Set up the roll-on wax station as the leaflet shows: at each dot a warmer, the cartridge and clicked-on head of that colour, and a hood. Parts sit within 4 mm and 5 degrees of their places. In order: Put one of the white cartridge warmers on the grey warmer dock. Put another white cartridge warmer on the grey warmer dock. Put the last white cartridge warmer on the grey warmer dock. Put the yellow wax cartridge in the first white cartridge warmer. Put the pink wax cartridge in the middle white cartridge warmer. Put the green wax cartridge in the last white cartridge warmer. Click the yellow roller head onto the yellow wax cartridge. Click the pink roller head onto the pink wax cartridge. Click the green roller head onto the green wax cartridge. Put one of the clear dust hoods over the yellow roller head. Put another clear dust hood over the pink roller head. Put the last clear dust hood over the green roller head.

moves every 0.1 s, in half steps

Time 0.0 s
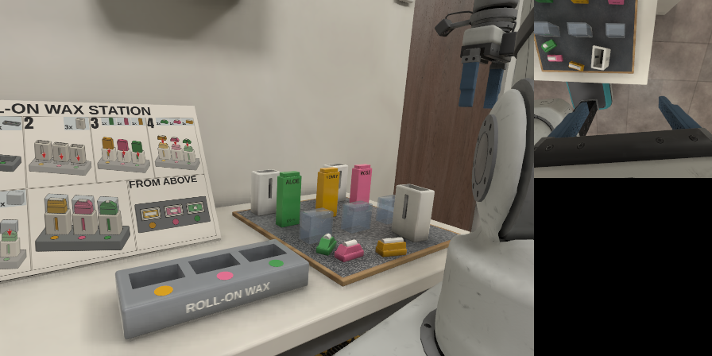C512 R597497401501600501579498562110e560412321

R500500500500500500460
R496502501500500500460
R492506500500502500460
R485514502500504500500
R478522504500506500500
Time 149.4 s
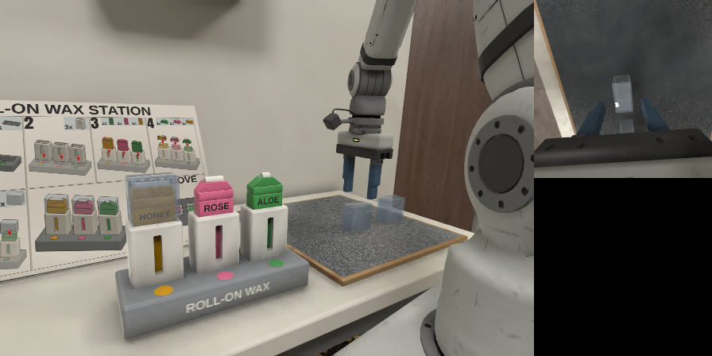C512 R549544413500600502447498585056e550421348

R498508501
R498516501
R499524502
R500530500
R500530500
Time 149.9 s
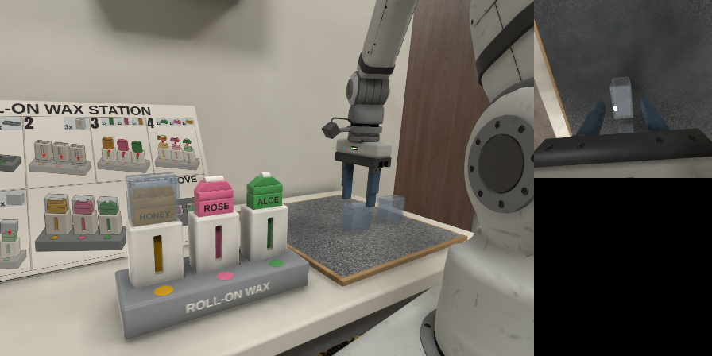C512 R549549413500600502447498585056e550423352

R500528500
R498524501
R498518499
R499512498
R500504500
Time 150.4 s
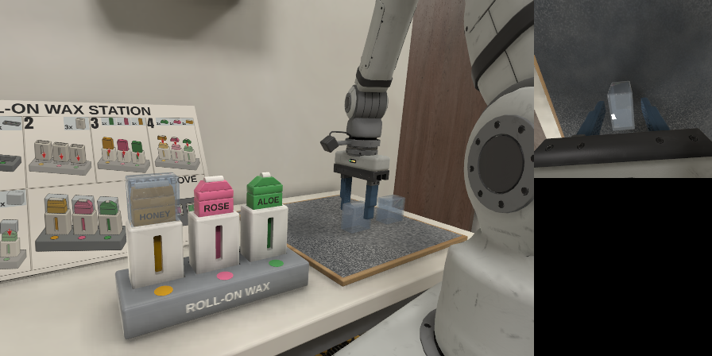C512 R549555413500600502447498585056e550426356

hold
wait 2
R500500500500500500495
hold
hold
R500500500500500500495
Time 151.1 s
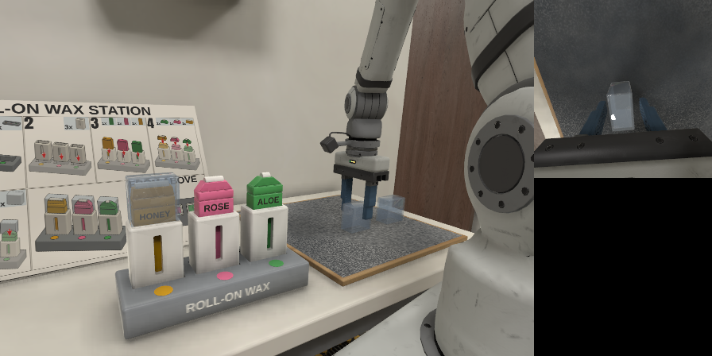C512 R549555413500600502447498585051e550426356

hold
R500498500500500500495
hold
R500500500500500500495
hold
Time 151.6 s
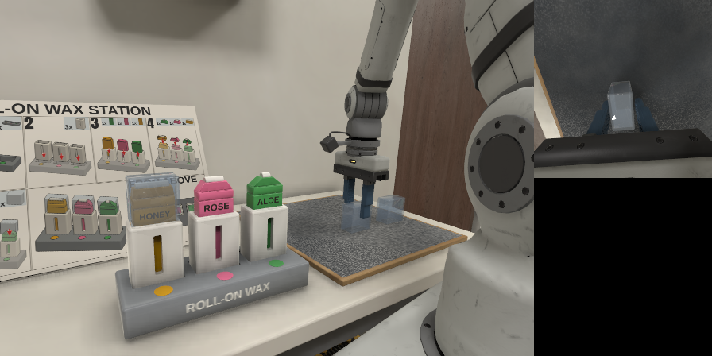C512 R549555413500600502447498585036e550426356

R500500500500500500495
hold
R500500500500500500495
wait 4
R501492498
R501482498
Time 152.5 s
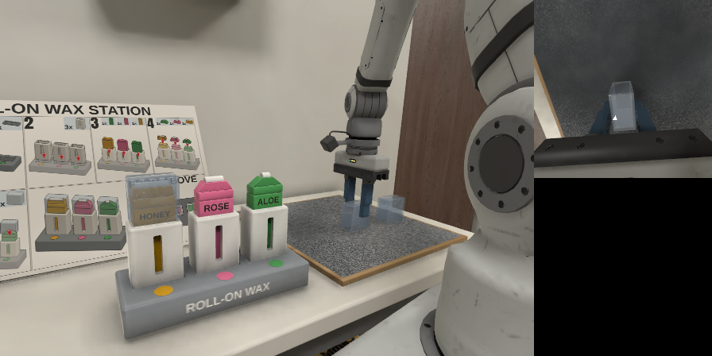C512 R549554413500600502447498585033e550425355

R501470498
R500458500
R500442500
R499428498
R487422488
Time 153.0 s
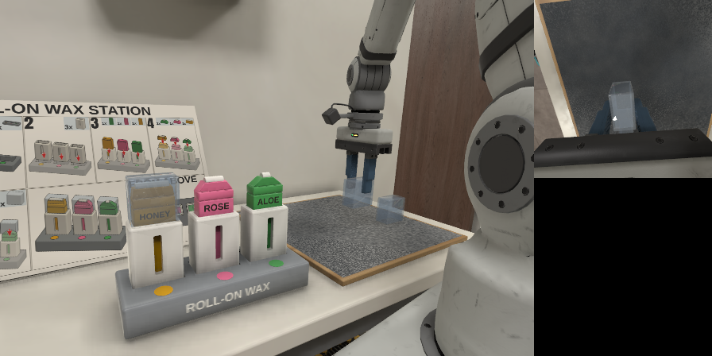C512 R548539413500600502447498585033e550420346

R473424477
R460432465
R453440456
R446448450
R440452448
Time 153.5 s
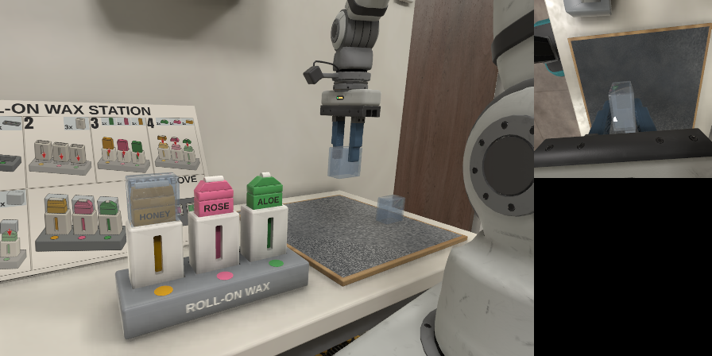C512 R536523402500600502447498585033e548414328

R440454448499502502500
R440456448
R440458448498502501500
R440462448498502499500
R437472447
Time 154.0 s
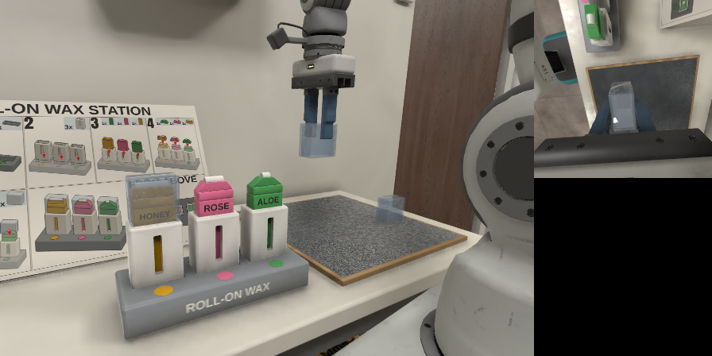C512 R520512388500600502449498586033e548411313

R433482444499502502500
R431490444499502502500
R433498444
R432502442498502501500
R432500442
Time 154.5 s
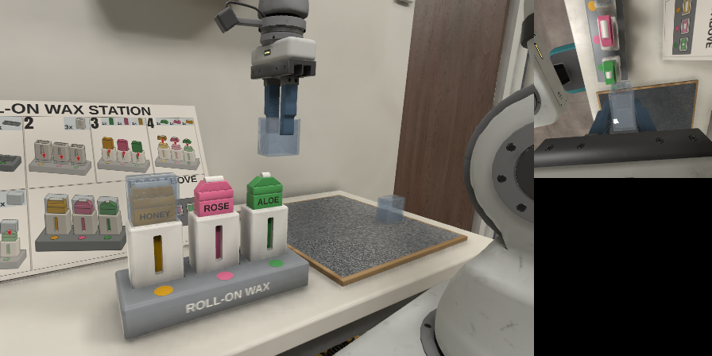C512 R502510372500600502450499587033e549410306

R432498442499502502500
R434498442
R436500443
R439502448
R450508460
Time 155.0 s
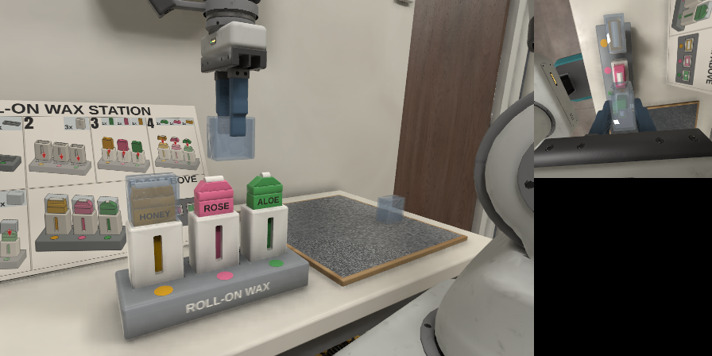C512 R485510357500600502451498587033e548410305

R464514472
R479518485500502500500
R492516493
R499510498
hold
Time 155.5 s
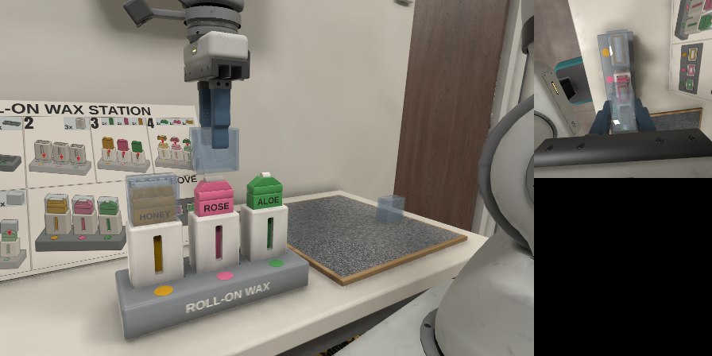C512 R481513354500600502452498588033e545410307

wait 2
R499502502
R499506502
R498510501
R498512501
R498512499
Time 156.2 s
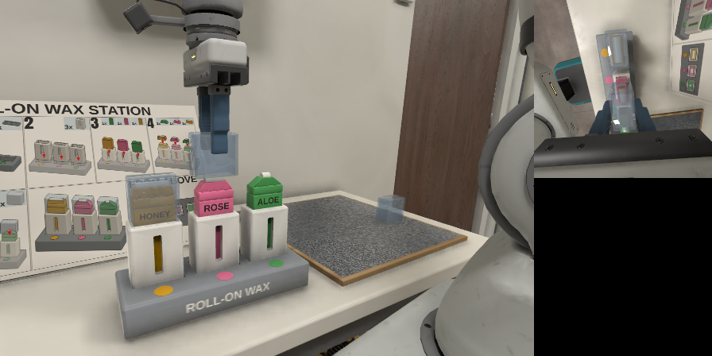C512 R481515355500600502452498588033e544410308

R500510500
R500510500
R500512500
R500512500
R500512500
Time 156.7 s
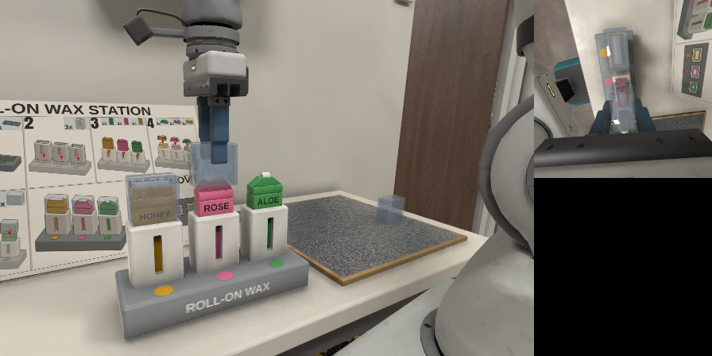C512 R481519355500600502452498588033e542411309

R500510500
R501510498
R501512498
R500512500
R499510502
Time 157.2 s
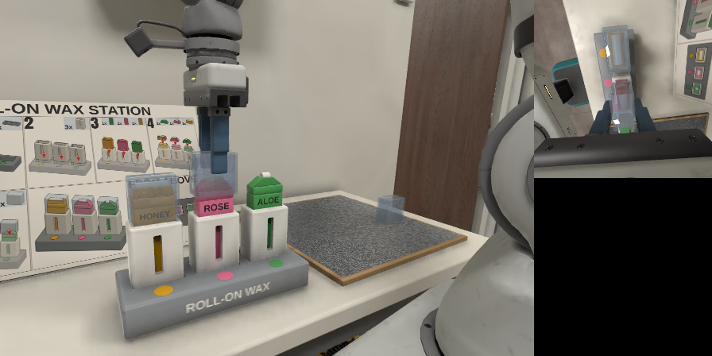C512 R481522355500600502452498588033e541411310

R501510502
R502510501
R500510500
R500510500
R500510500
